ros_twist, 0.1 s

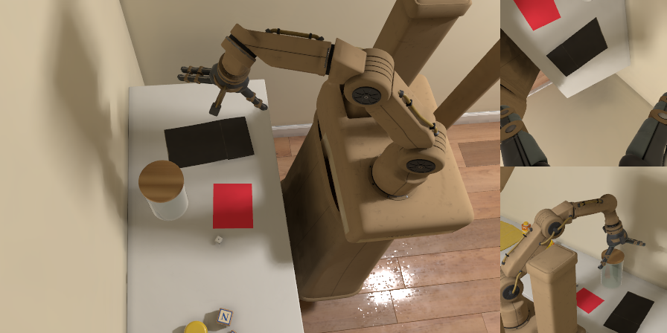R -130 -382 1098, -26 -13 -96, -38 -90 22, 106, tips 0 -93 100, 10 93 101, -10 93 101. Camera 374 -426 1835, -40 10 -91, 11 99 6

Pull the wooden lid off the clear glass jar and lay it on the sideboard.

twist: {linear: {x: 0.175, y: -0.208, z: -0.137}, angular: {x: 0.24, y: 0.54, z: 2.54}}
gripper: {position: 0.106}
thumb: {thumb_x: 0.000, thumb_y: 0.000, thumb_z: 0.000}
index: {index_x: 0.000, index_y: 0.000, index_z: 0.000}
middle: {middle_x: 0.000, middle_y: 0.000, middle_z: 0.000}
